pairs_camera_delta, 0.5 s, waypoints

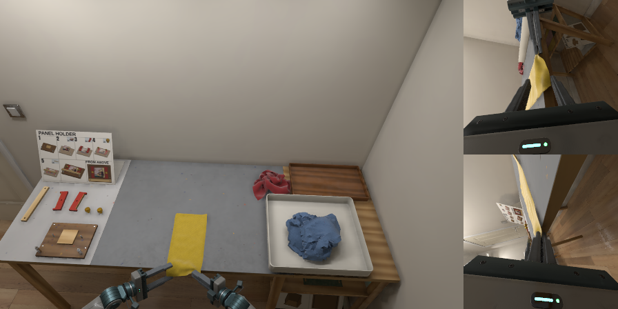R -165 540 1358, -75 -25 61, -3 94 35, 3. L -282 529 1364, 78 -19 59, -4 93 36, 54. Base. Camera 1349, 2 -71 -70

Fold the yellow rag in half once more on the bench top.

R: position x=+0 y=+0 z=+0 rotation rx=-0.1 ry=+0.0 rz=+0.1 grip=-3 | L: position x=+1 y=-6 z=-12 | base forward=+0 left=+0 turn_left=+0.0
